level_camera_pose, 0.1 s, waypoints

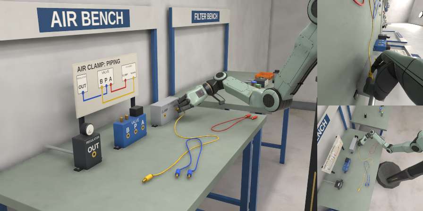R 96 459 1576, -72 59 37, -48 -5 -87, 8, tips 23 36 128, 24 72 131, 8 54 76, -14 50 67. Base. Camera 500, -1 26 96, 100 2 0
R524615644428559537452495413008t500500500i500500500m500500500r500500500 B500500500

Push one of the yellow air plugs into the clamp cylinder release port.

R526615642428558537452496412007t500502500m500499500
